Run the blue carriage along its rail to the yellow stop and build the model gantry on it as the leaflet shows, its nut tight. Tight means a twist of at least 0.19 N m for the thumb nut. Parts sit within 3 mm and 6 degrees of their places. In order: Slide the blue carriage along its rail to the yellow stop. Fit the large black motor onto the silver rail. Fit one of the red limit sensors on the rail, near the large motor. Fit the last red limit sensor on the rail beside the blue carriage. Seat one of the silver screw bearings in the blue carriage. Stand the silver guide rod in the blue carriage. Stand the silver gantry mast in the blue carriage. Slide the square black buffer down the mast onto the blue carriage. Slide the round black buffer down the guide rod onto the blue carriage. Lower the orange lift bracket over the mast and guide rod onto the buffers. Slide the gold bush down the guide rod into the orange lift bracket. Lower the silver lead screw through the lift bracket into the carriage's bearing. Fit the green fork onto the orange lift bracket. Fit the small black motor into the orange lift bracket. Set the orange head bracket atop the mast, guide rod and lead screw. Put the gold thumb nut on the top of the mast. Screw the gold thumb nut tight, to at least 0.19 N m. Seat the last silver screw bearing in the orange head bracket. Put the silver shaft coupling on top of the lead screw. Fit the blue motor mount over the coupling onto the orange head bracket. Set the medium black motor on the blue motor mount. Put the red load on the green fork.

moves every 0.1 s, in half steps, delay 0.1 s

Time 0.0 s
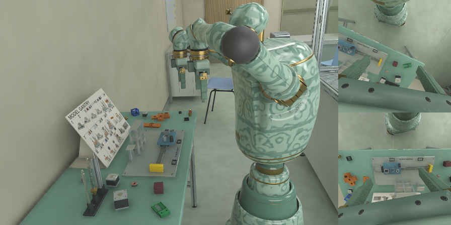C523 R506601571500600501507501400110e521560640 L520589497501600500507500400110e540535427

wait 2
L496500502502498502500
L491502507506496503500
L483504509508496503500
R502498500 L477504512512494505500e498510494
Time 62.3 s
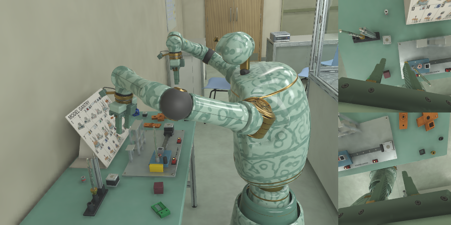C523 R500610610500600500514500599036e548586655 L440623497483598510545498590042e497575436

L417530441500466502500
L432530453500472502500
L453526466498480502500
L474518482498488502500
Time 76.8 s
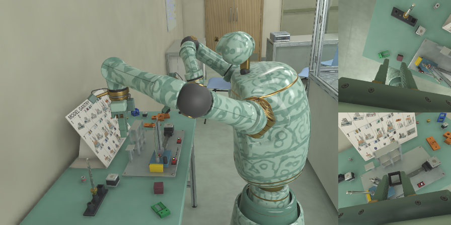C523 R483624550436572527538499593029e519561606 L451610465500600500496500600028e509568423

R476466408500470502500
R482474423498476500500
R487484443498480500500
R491494467498488502500
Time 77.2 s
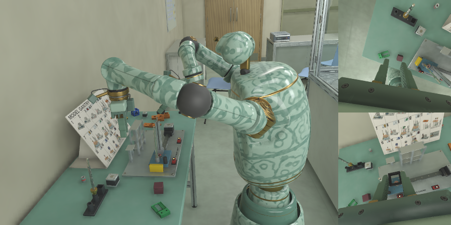C523 R479617532432572514519499598029e517560596 L451610465500600500496500600028e509568423

R495502484498494502500
R497506492
R500508498
R500506500
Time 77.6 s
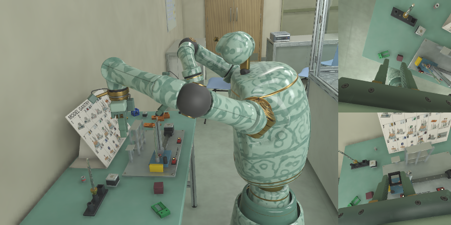C523 R478618528431572510514499599029e516561593 L451610466500600500496500600028e509568423

hold
R502500500
R502500500
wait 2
R497500514500500498500
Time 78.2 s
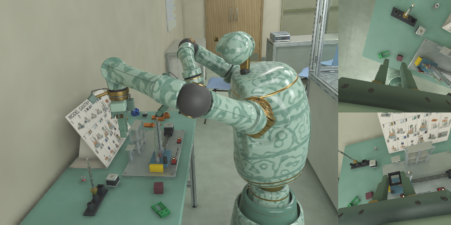C523 R478619528431572510514500599029e516562593 L451610466500600500496500600028e509568423

R492502529
R487504539498500498500
R486506543498500496500
R489506535
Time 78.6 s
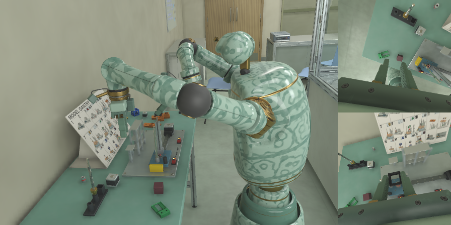C523 R476620533432573510514500599029e516563599 L451610466500600500496500600028e509568423

R494506525500500498500
R497514512
R499524506
R500534502
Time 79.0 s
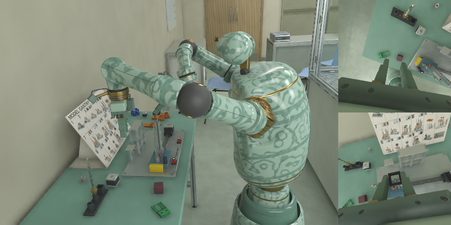C523 R474622539433574509514500599029e516565605 L451610466500600500496500600028e509568423

R502538500e491512493
R502532498
R500522500
R502516500
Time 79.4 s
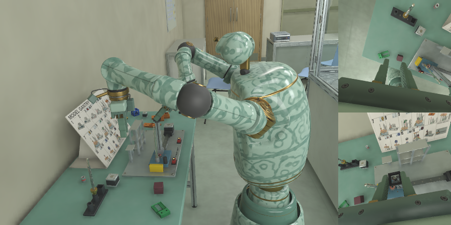C523 R474630539433574509514500599029e514568604 L451610466500600500496500600028e509568423

R502512500
R502508500
hold
hold
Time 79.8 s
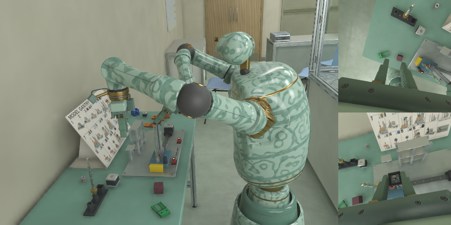C523 R474632539434574509514500599029e513569604 L451610466500600500496500600028e509568423

hold
R500510500
R500524500
R502540500
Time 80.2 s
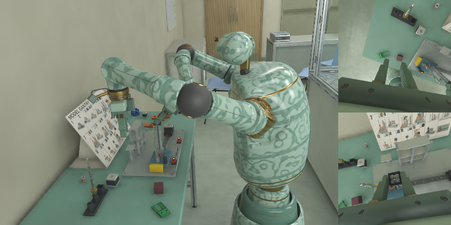C523 R474634539433574509514500599029e513570603 L451610466500600500496500600028e509568423

R500550500
R500552500
R500554502
R500556500
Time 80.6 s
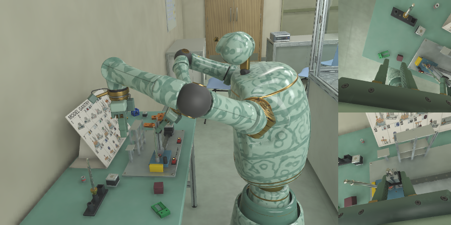C523 R474644539434574509514500599029e510576602 L451610466500600500496500600028e509568423

R500554500
R500554500e491518483
R500554500e492512479
R500548502e493518483
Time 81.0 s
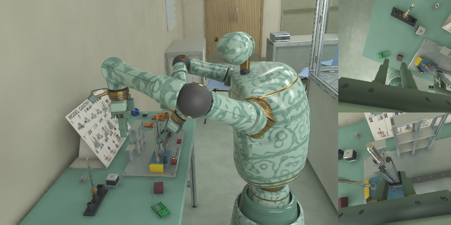C523 R474657539433574509514500599029e507582599 L451610466500600500496500600028e509568423

R500542502
R500528500
R498516500
hold
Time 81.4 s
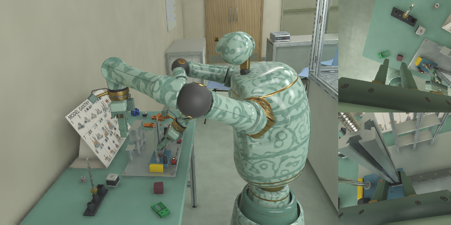C523 R474665539433574509514501599029e505586596 L451610466500600500496500600028e509568423

hold
hold
R500504500500500500510
R500504500500500500509
hold
